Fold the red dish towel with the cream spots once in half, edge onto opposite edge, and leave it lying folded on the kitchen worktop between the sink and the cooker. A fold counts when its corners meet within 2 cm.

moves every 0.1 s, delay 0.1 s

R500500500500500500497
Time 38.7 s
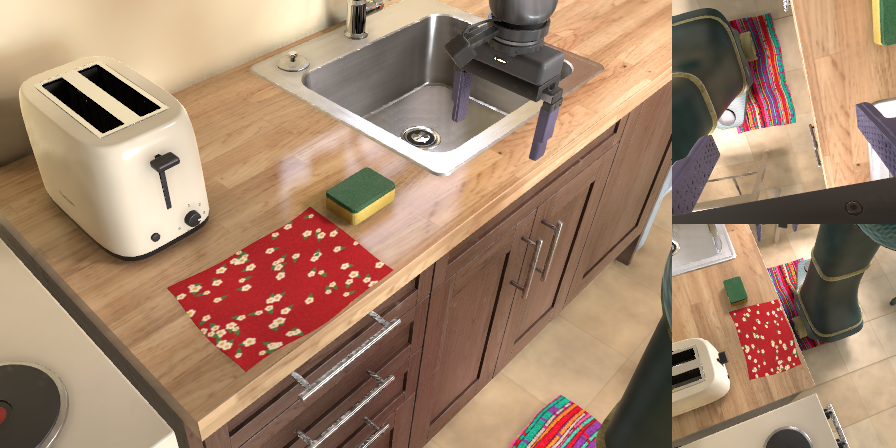C541 R551622434499600500428500570110e572500392

R493501496500505500500
R483503491500513500496
R472506486500521500500
R463508481500528500494
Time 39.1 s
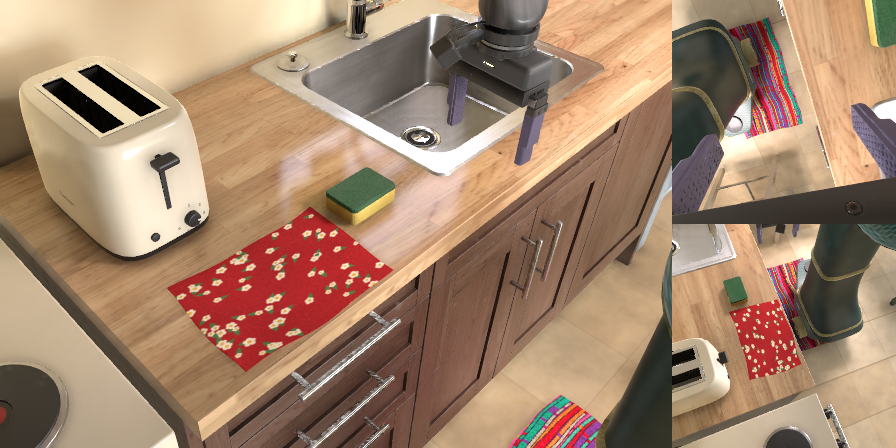C541 R546623432499600500438500578103e569501391

R457510478500532500500
R453512476501536500495
R450514474501539500500
R448515473500540500494
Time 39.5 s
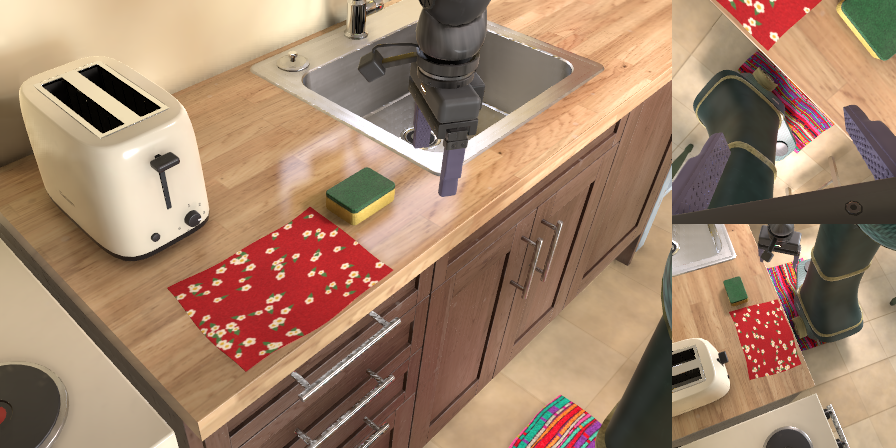C541 R527628421500600500483500599092e555505383

R447516473500540500500
R449517474500539500496
R452517475500536501500
R457516478501533501497
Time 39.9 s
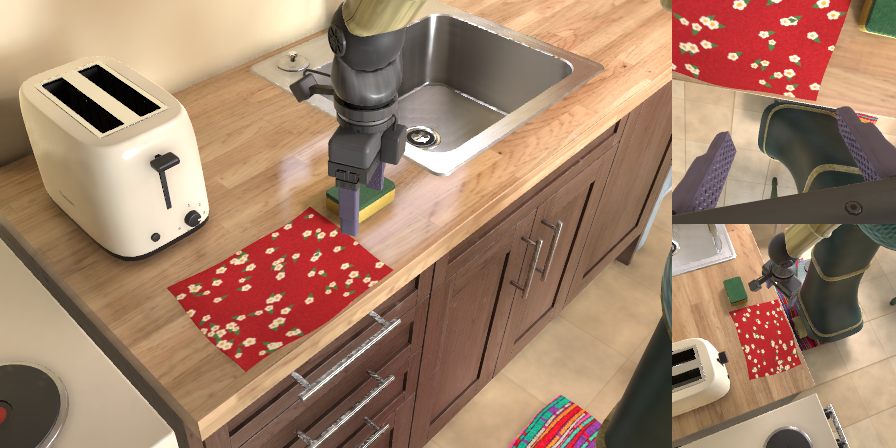C541 R505635409500600500541500591082e538516369

R463514482501529500500
R469513484500524500500
R480509489500516501500
R492503496
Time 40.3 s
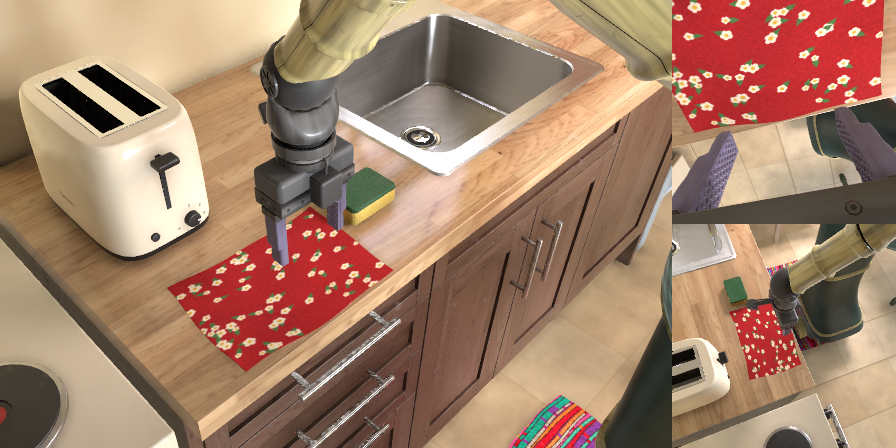C541 R490641401501600500573499568079e527528358

hold
hold
R499503501
R493515509e491516506
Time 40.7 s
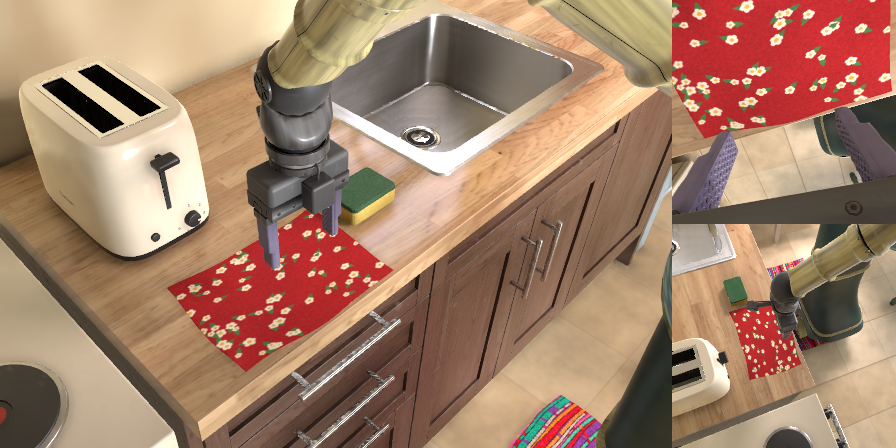C541 R489641401500600500575500566079e526529357

R487529517
R485538520
R487540517
R492536511
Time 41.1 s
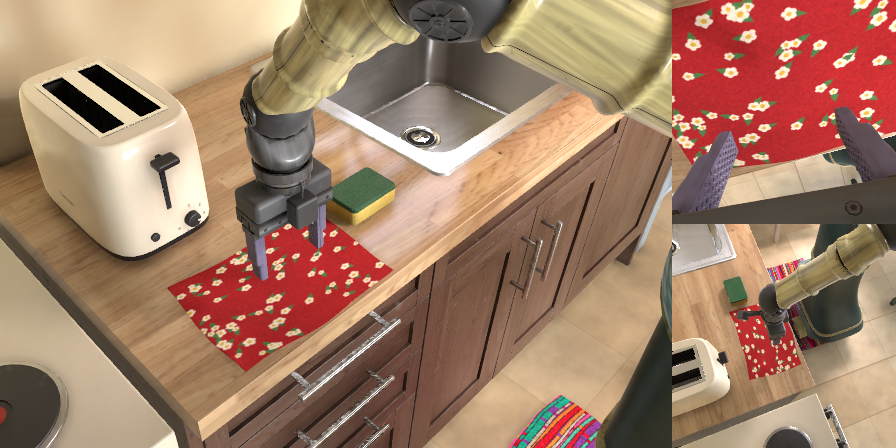C541 R483656408500600500575500566079e520543364

R496531506
R498523502
R499515501500499500500
R500507500
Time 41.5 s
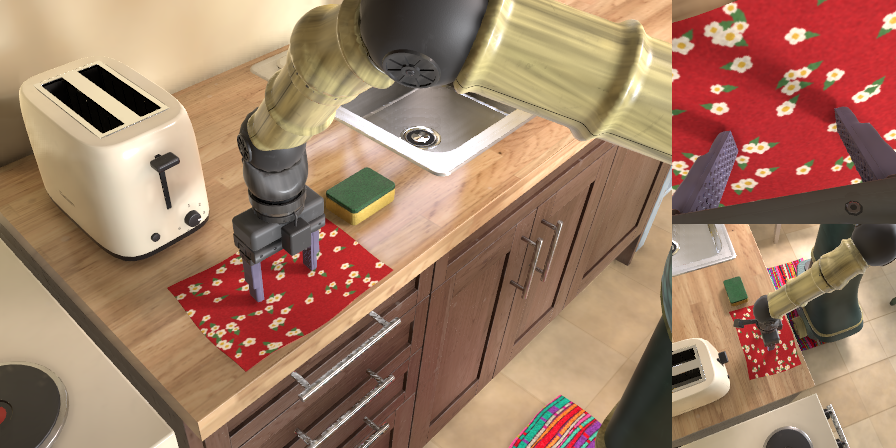C541 R482667409500600500574500567079e517552367

hold
hold
R501502500500500499492
R502502500501500499490
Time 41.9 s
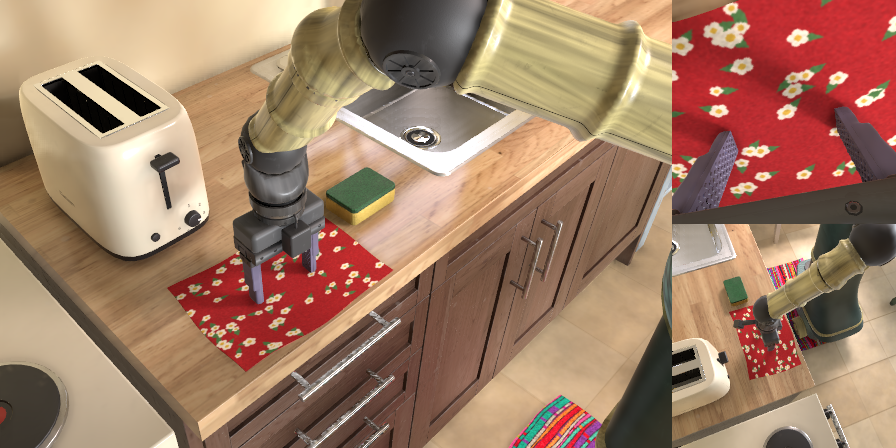C541 R482667409500600499574501567073e517552368

R502502501501500499490
R503502501500500499490
R503502502500500499490
R503502502501500499490
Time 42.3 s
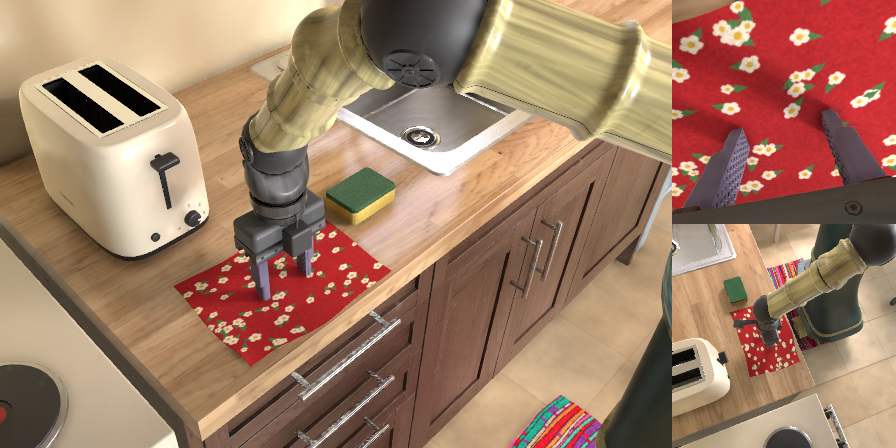C541 R482667410500600499574501567054e517552368

R503502502501500499490
R503502501500500499490
R503502502500500500490
R503502502501500500490
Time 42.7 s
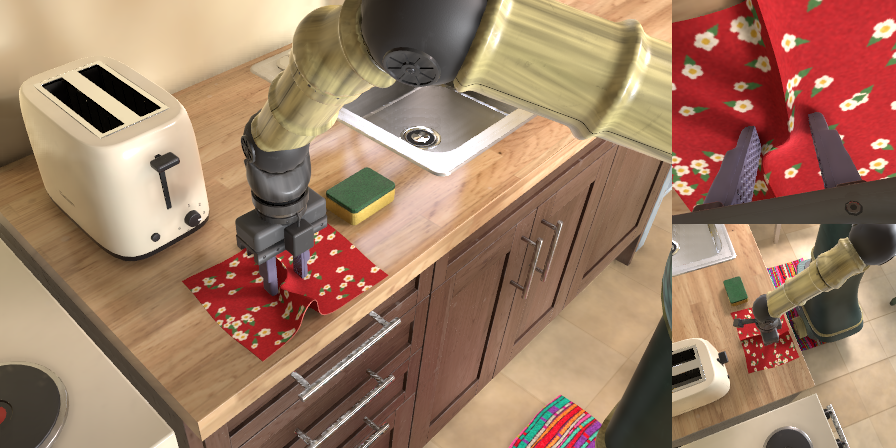C541 R483667410499600499574501567034e518551369

R502502501501500499490
R502502501500500499490
R502502501500500499490
R503502502500500499490
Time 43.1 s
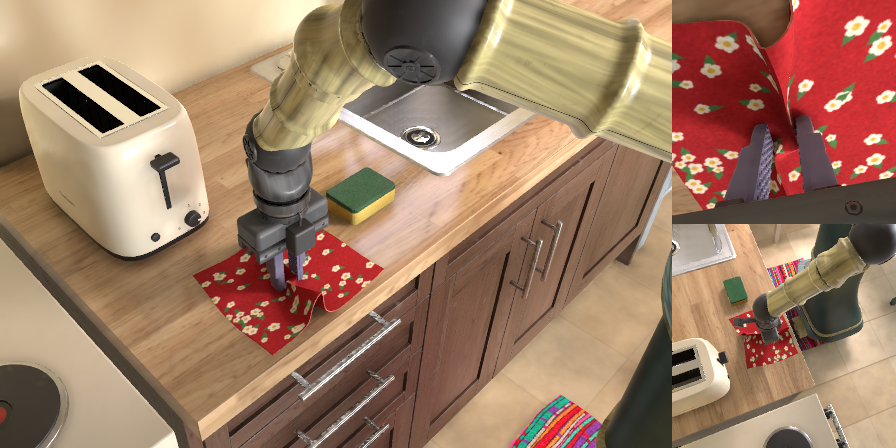C541 R483667411499600500574501567015e517551369

R503502502500500500492
R503502501500500500494
R503500502
R504497502
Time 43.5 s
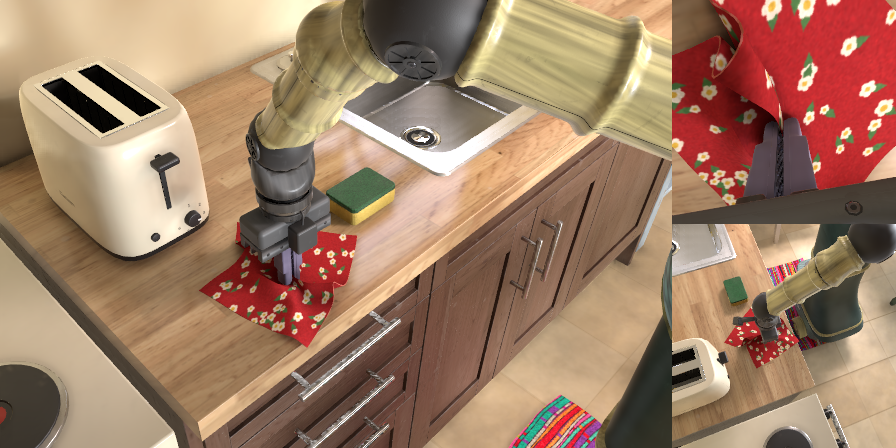C541 R484667411499600500574501567002e518551370

R504490503
R504483503
R505477504
R506477505
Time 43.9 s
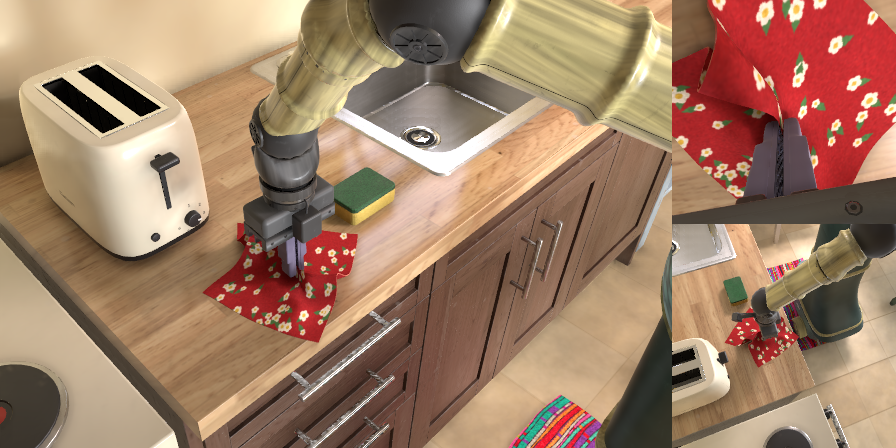C541 R485662412500600500574500567002e519548370

R504485504
R502495501
hold
hold
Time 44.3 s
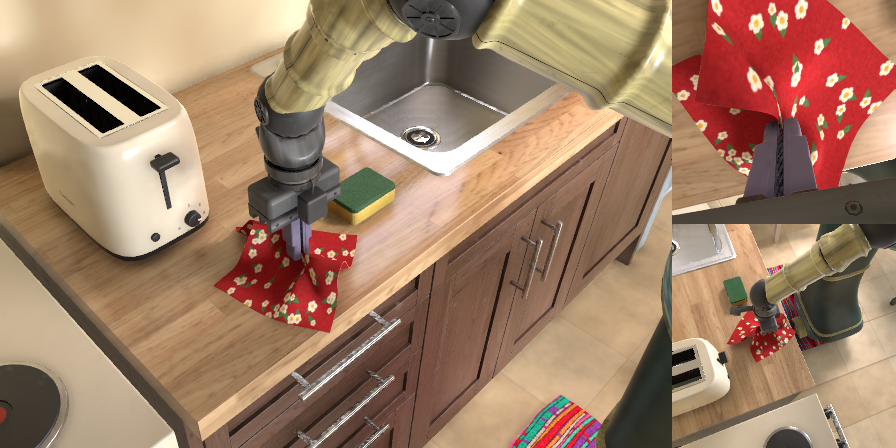C541 R487657413500600500574500567002e521543369

R509484508499500501500e506488503
R518469516497500503500
R520462517496501505500
R515465511494501506500
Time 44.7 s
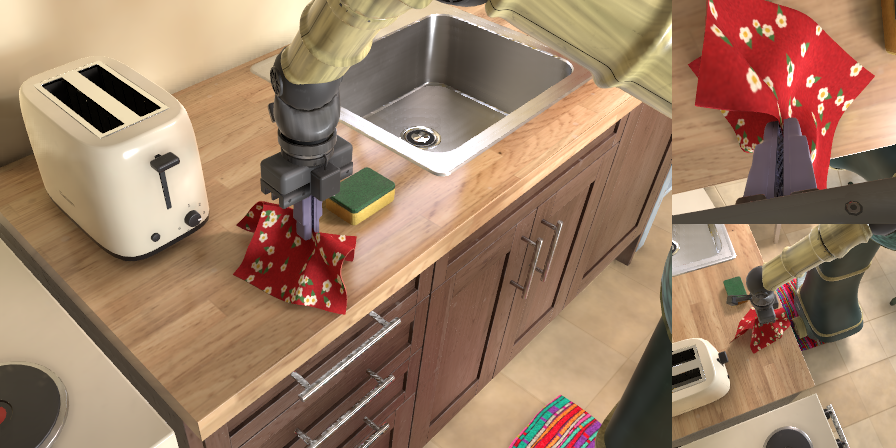C541 R492646419496600496574506567002e526533374

R505476503494500507500
R496487496494500507500
R486497488495500505500
R478504482496500504500
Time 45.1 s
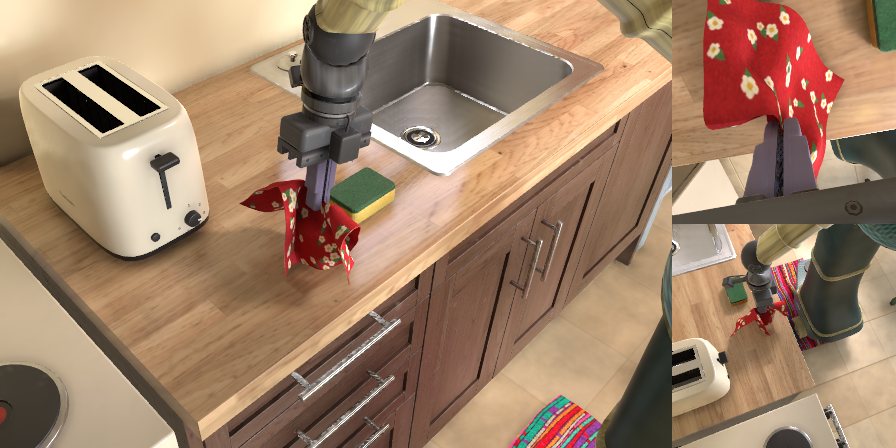C541 R491639418486598488573518565002e532527379

R473509477
R471510475
R471513475
R472518476
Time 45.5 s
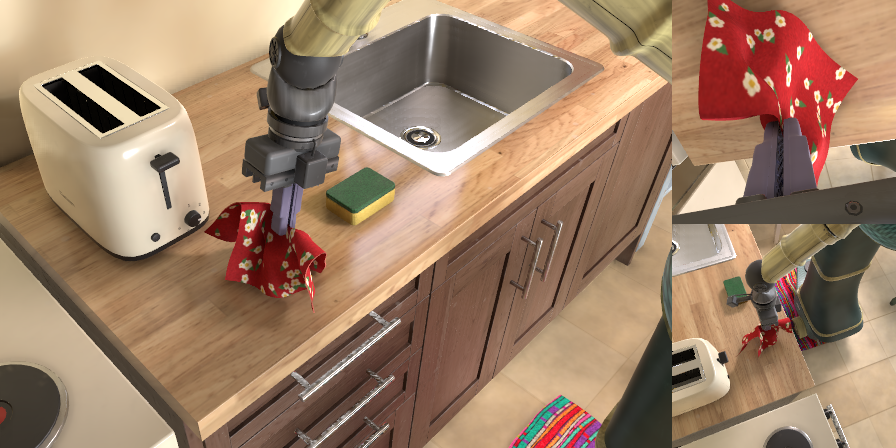C541 R481643408485598486573521565002e529530375

R474523478501500500500
R476526480502500499500
R477527481503500497500
R478527481504500496500
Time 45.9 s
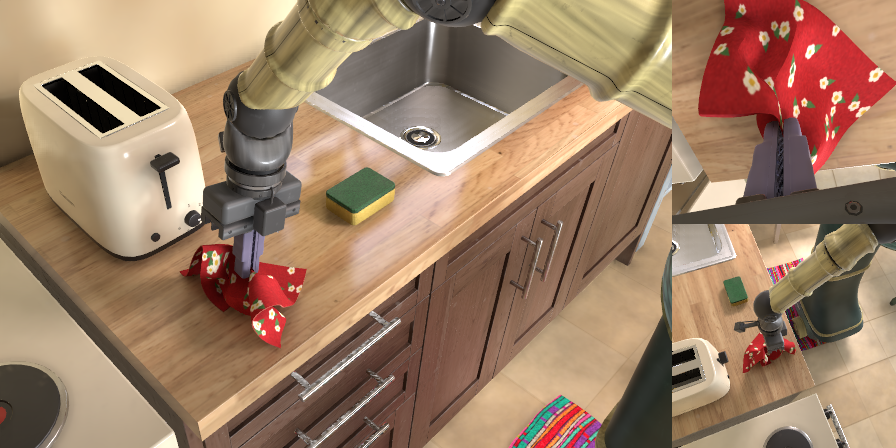C541 R469655398487599488573517566002e520543367

R478527481505500495500
R479524482506500494511
R484514487504500495500
R491504492502500497512
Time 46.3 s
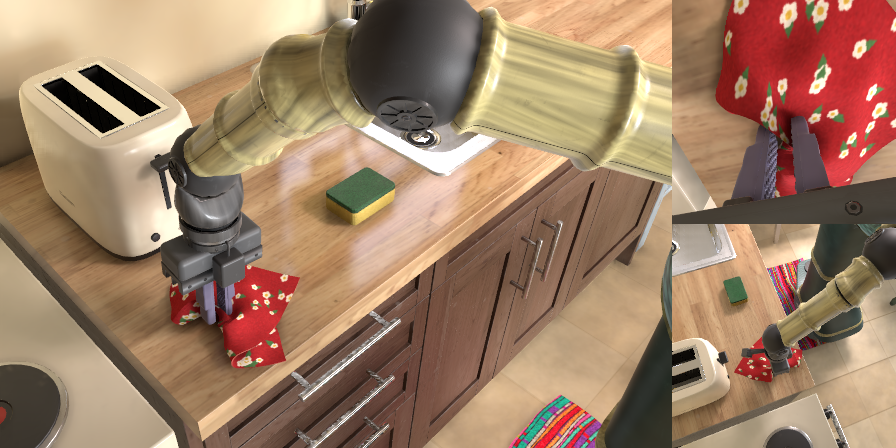C541 R460664390496600495574506567013e514558358

R495498496
R496496496501500500510
R499488496e501494490
R505481495501500499488e503486487
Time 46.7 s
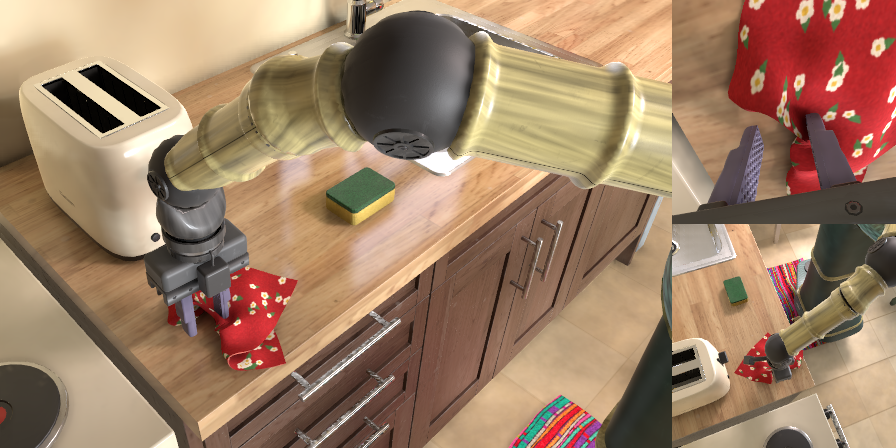C541 R459663388497600497575505566036e514559356

R520483490502500499500e506475484
R532492484502500498493
R534504479
R528512479501500498500
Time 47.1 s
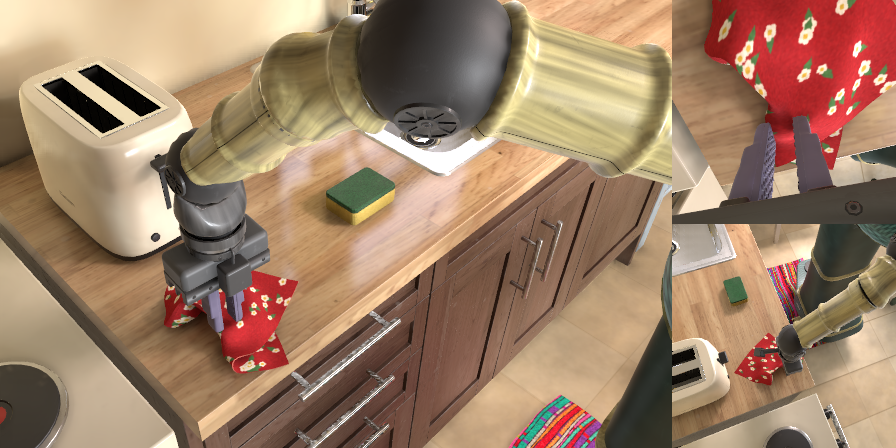C541 R470659382498600499575502567016e517548347

R514513481
R501510484
R493508488
R491507491
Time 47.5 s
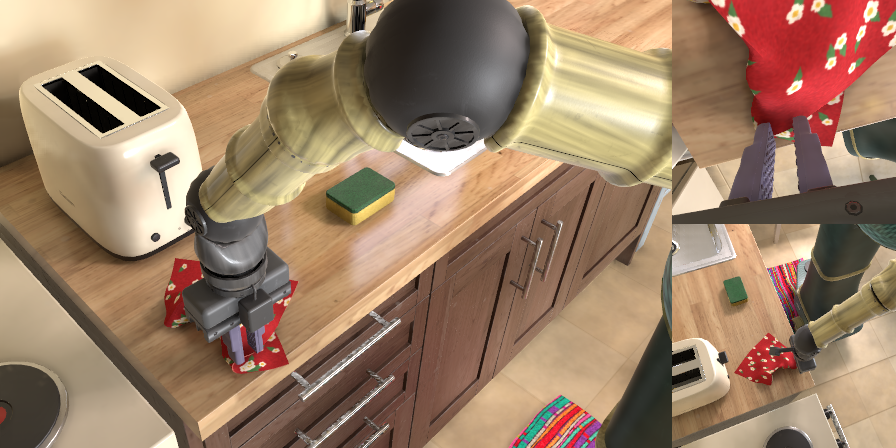C541 R472663375500600500575500567016e517549343

R491506493
R493505494
R496503497
R499501499
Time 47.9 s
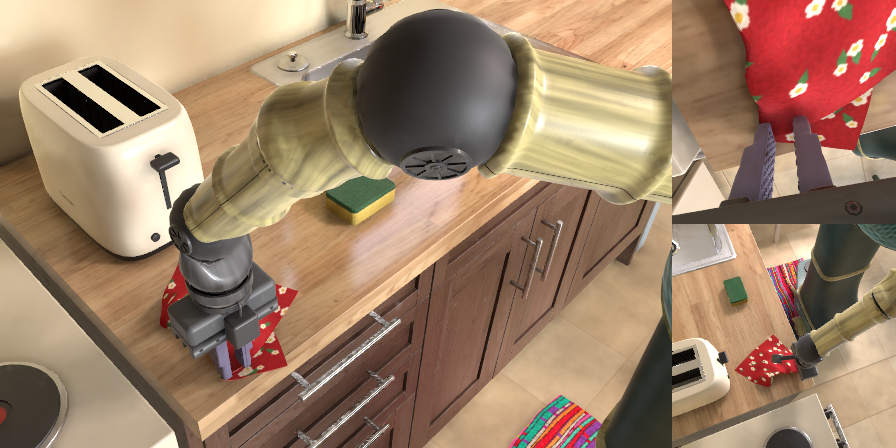C541 R470666373500600500575500567016e516552341

hold
hold
R500492501500500500512
R502482502500500500539
R508469505
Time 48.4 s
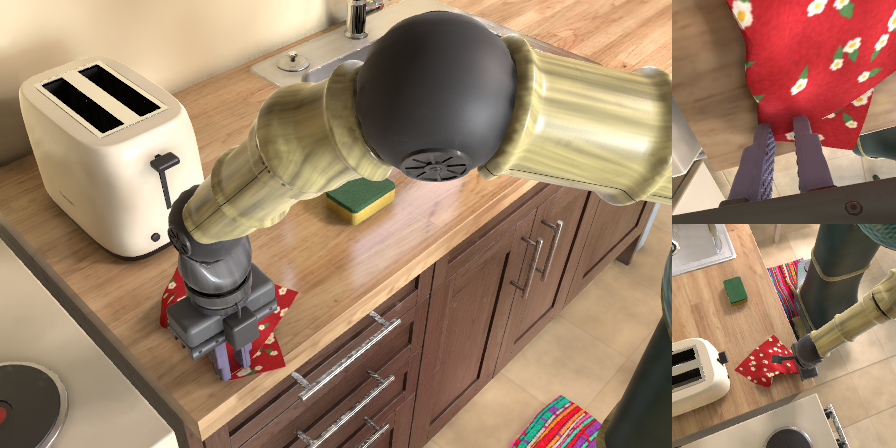C541 R470665373500600500575500567027e516552341

R515459510500500500534
R521454515
R525455518500500500528e519462503
R525460519
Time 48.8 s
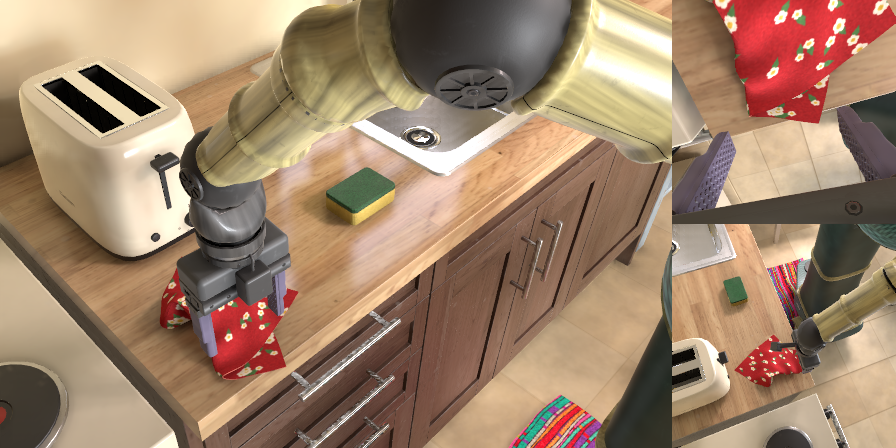C541 R475649377500600500574500567082e522537342

R522466517500500499507
R515476513
R509485509
R504493504
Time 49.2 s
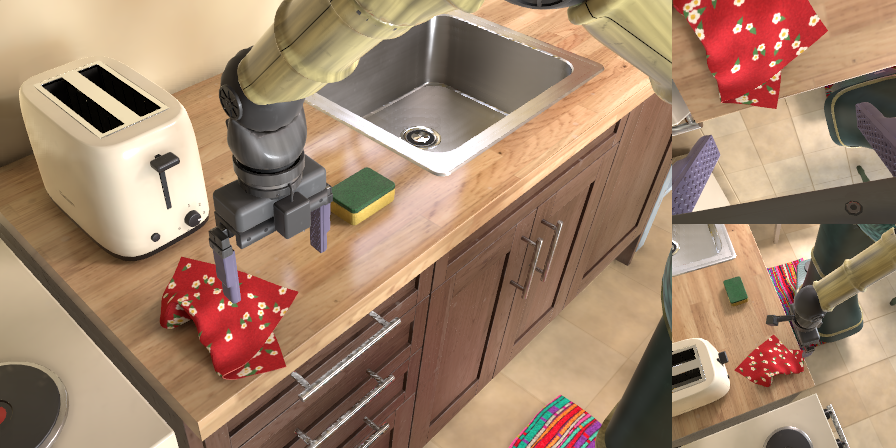C541 R484634384500600500574500567110e529525344

hold
hold
hold
R491505512500514500493
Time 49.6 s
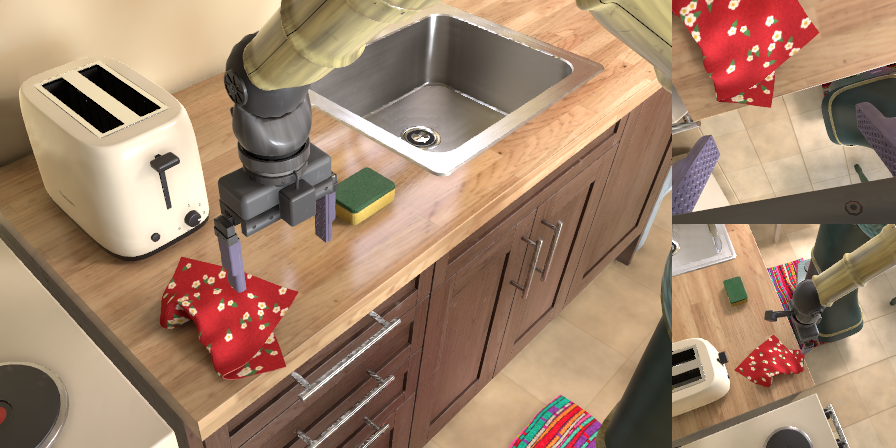C541 R485632385500600500574500567110e530524345

R482510526500528500484
R476516534500536500500
R475519535500538501493
R476522533501536501500
